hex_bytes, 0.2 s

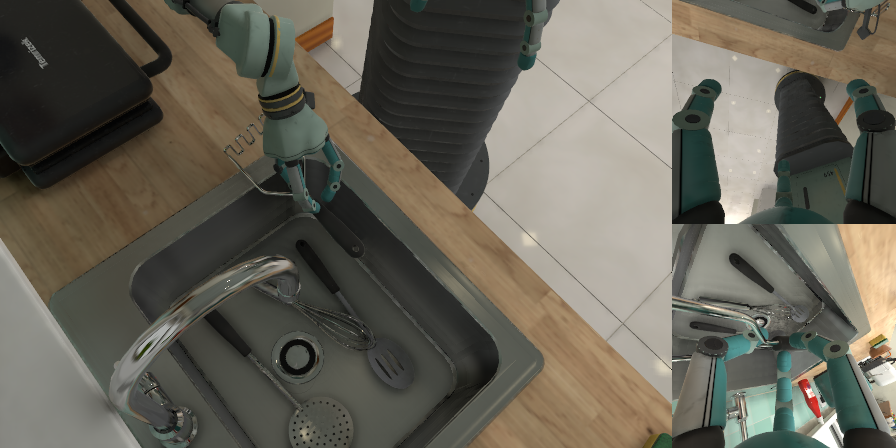R 19 746 404, 31 84 -44, 70 -51 -50, 25, tips 0 -29 146, 13 8 147, -15 9 147. L 211 473 516, 0 100 0, -100 0 8, 142, tips 0 82 147, 71 -41 147, -71 -41 147. Camera 974, 6 90 43, 100 -7 0

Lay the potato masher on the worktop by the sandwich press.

9BE6CE6F17EA7E17FBD42800800800800800800800800800800801800800800800000800800800800800800800800800
